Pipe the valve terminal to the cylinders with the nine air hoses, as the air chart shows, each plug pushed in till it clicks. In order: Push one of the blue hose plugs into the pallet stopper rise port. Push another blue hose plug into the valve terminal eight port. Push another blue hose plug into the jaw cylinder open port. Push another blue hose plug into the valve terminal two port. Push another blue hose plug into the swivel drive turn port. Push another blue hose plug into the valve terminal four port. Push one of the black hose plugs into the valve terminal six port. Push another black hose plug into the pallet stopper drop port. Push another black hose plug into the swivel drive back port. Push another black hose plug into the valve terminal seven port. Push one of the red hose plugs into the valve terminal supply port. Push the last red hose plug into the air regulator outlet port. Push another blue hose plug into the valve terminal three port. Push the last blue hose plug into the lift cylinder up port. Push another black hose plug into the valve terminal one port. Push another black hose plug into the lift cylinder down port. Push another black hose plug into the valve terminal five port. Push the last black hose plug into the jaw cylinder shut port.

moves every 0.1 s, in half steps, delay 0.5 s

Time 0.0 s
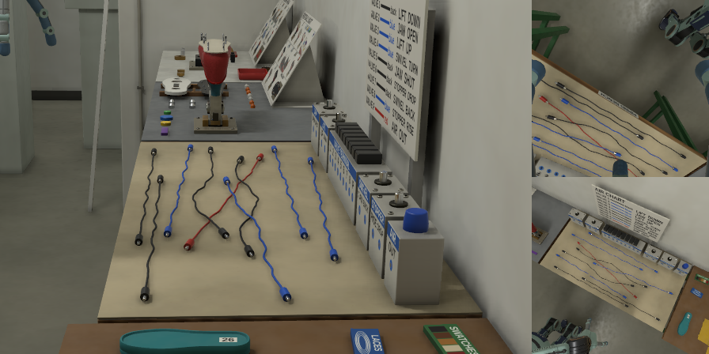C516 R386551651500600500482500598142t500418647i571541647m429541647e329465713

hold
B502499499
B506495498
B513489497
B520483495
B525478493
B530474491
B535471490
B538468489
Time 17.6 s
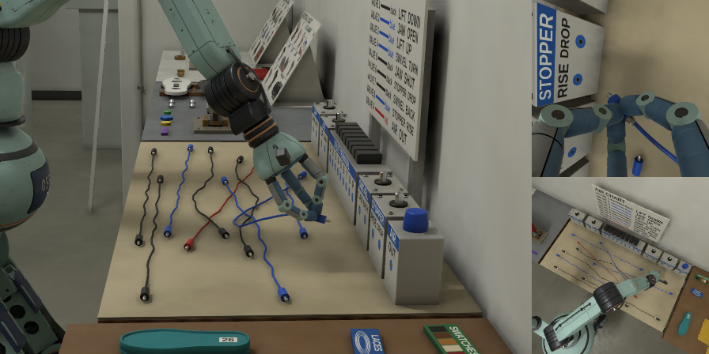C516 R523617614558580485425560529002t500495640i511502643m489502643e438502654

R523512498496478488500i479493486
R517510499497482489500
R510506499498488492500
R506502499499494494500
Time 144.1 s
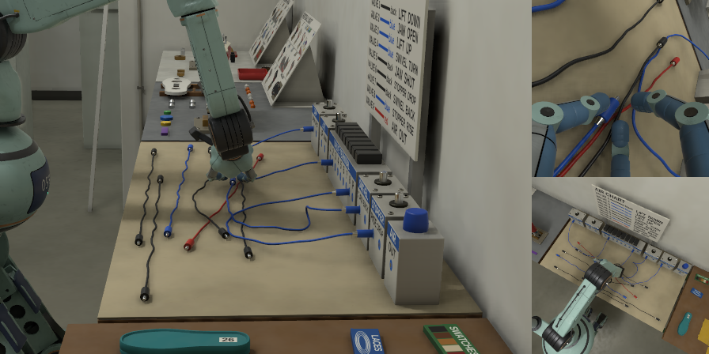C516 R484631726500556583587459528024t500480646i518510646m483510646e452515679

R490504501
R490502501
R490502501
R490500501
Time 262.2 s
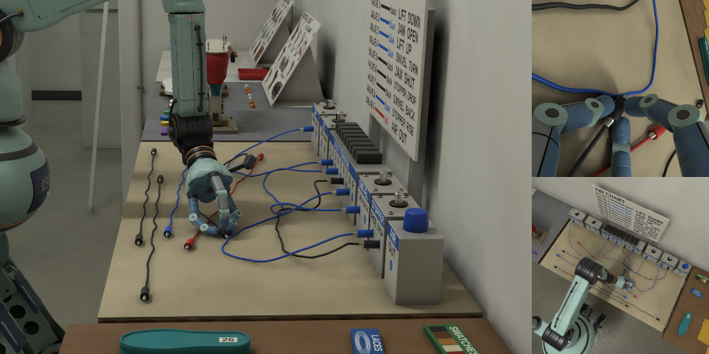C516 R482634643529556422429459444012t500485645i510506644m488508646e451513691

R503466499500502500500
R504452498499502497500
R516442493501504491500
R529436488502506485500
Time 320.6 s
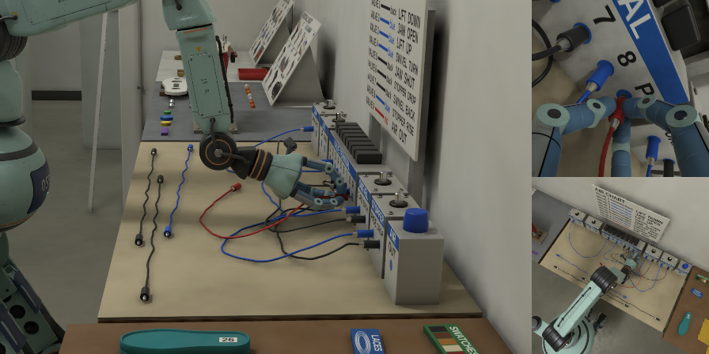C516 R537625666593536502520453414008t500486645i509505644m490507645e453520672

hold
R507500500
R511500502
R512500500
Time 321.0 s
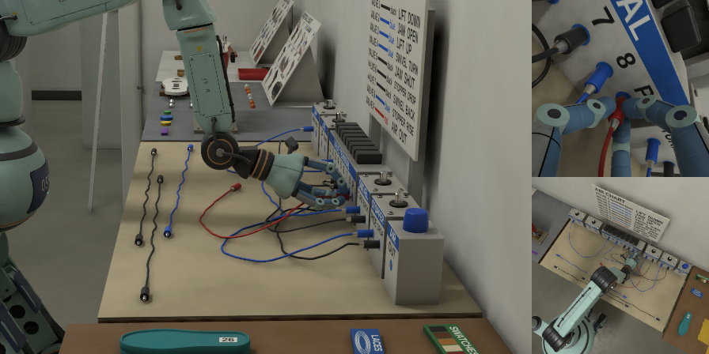C516 R538625666593536503521453414008t500487645i509505644m490507644e453520672

R512500500
R513500501
R515500502
hold
hold
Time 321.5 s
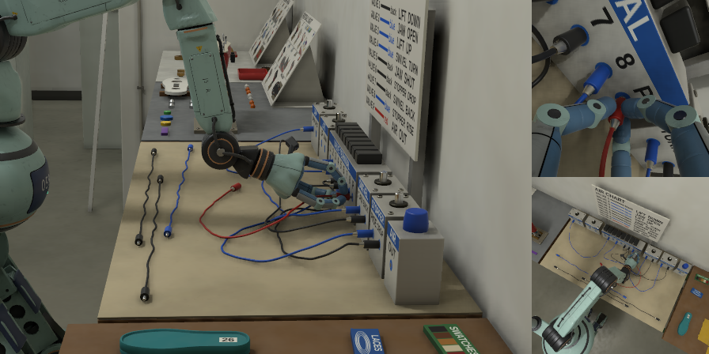C516 R538625666593536503521453414007t500487645i508505644m490507644e453520672

hold
R514500500
R516500501
R516500501
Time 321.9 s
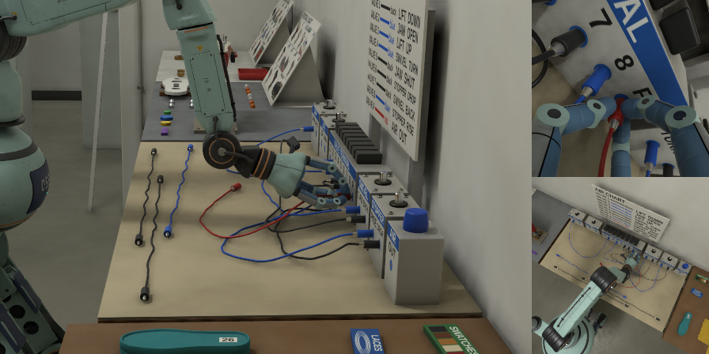C516 R539625666593536503521453414007t500487645i508505644m490507644e453520672

R519500500
hold
hold
hold
hold
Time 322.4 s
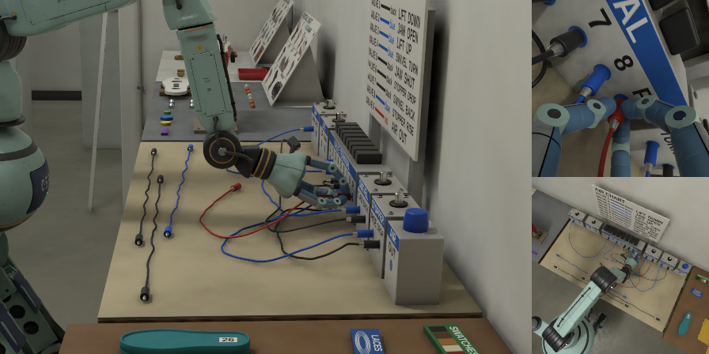C516 R539624666593537503521453414007t500487645i508505643m490507644e453520672

R510500499
R506500499
R503500499
R498500499
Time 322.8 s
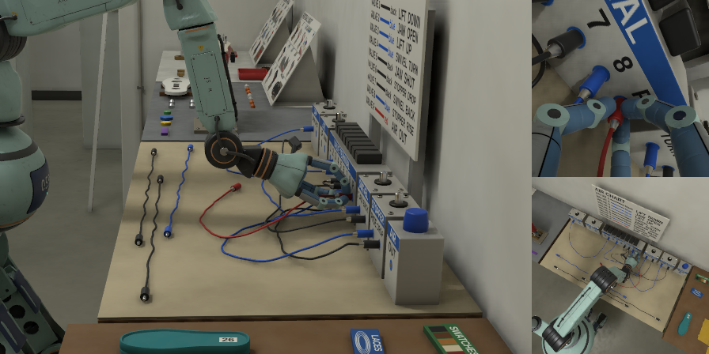C516 R540625666593537503521453414007t500487645i508504643m490507644e453520672

R497500498
R494500498t500517491i481489487m520487486
Rt500514493i485491490m517489489
Rt500516491i482490487m519488486
Rt500519489i479488484m522486484
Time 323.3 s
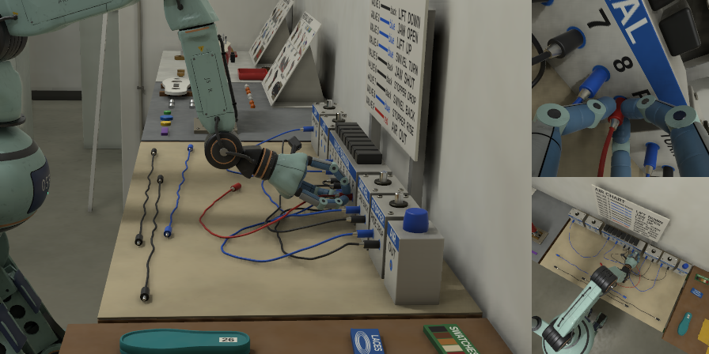C516 R540625666593536503521453414007t500487645i508505644m490507644e453520672

Rt500520488i478488483m523486482
hold
Rm523486483
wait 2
R497502501t500518490i481489486m521487485
R499502502t500509495i491495494m511493493
R490500501t500499500i503502501m499499500
R478498501t500495502i507505503m494502502
R458494499t500495501i508505502m494502501
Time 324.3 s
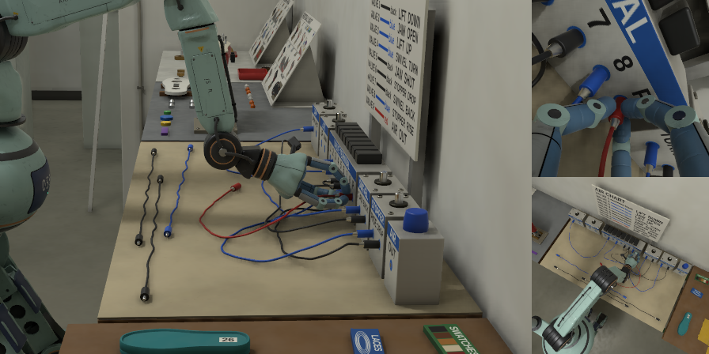C516 R539625666593536503521453414007t500487645i508504644m490507645e453520672

R445480501499496502500t500495501i507504502m494501501
R455450507498486503500i503501500m498501500
R468428517497474505500t500499500
R473432523497468505500t500501500i499499500m501500500
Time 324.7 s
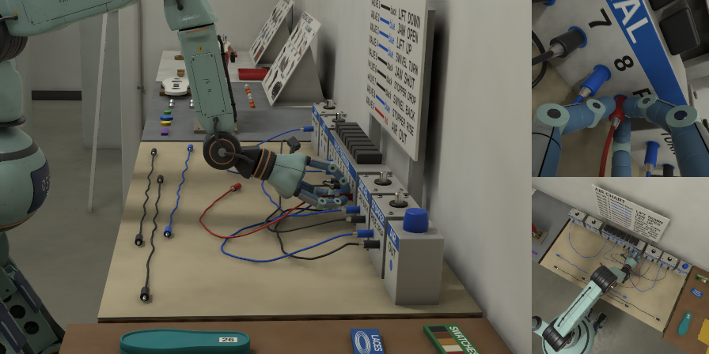C516 R539625666593536503520453414011t500486646i510506645m489508645e453520672

R470448529496464507500t500501500i500501500m500501500
R464472534496464507500t500500499i500501500
R459492543497462508500t500499500m499500500
R454500551497462508500
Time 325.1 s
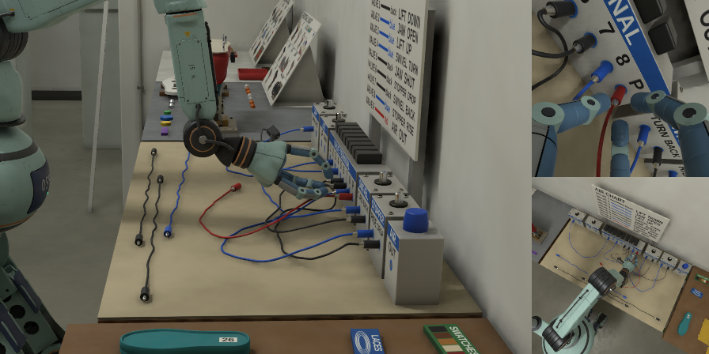C516 R528615668592538511530452417023t500480647i517510647m483509646e447508670

R447502559496462507500
R441506564496462507500
R440508566497464508500
R442510565497462508500
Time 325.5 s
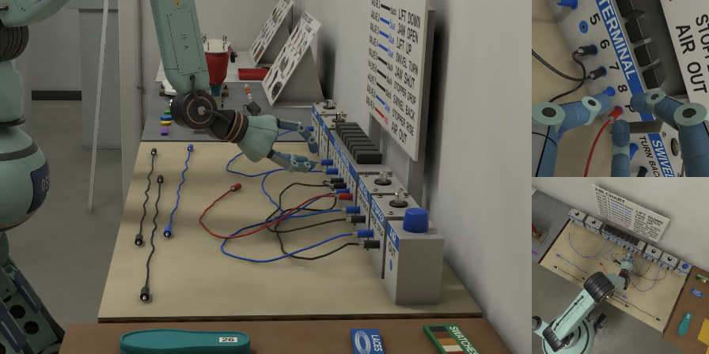C516 R519608677584543533553452430023t500481646i517510647m483510646e441499667

R445514565496462507500
R444516566496464507500
R441522567496464507500
R448538560497468508500
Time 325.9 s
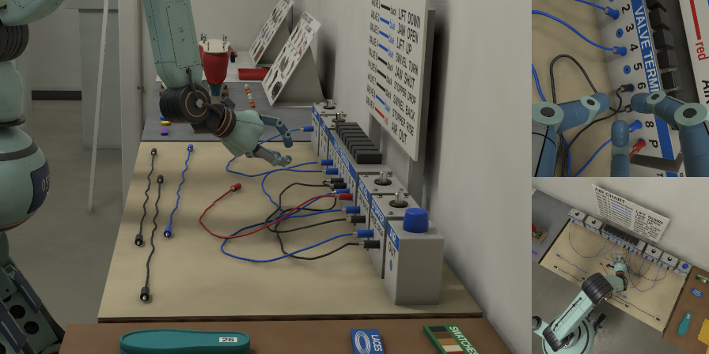C516 R507609691570549552572454448023t500480647i517510646m483510646e439496669

R459556550498474506500
R474562533498482503500
R484558521499488502500i500499500
R491544511499494502500
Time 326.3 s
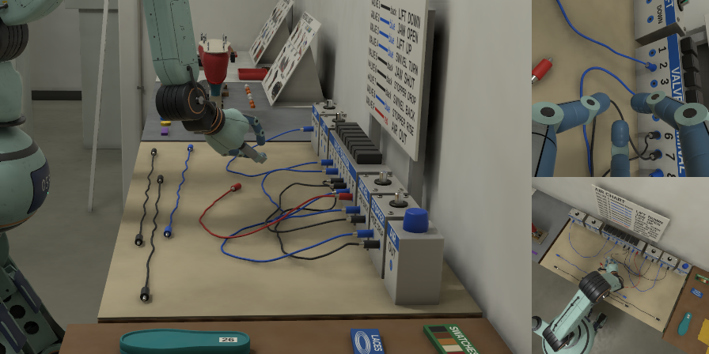C516 R495612704554553566584456468023t500480647i517510646m483510646e439496671

R495528504499498502500
R496512502
hold
R500500500
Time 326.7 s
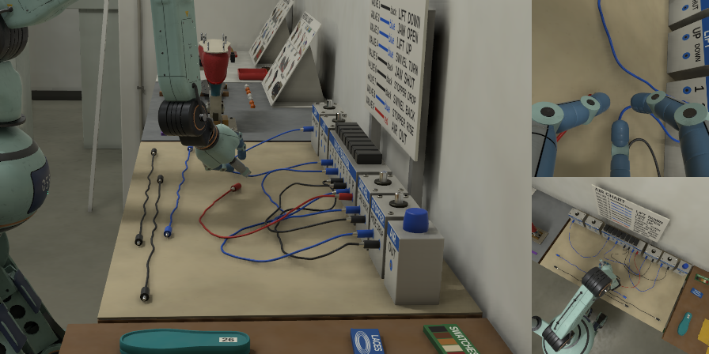C516 R487624713540556573589458483023t500480647i517510646m483510646e445503674

hold
hold
R499502494500498500500
R498506492
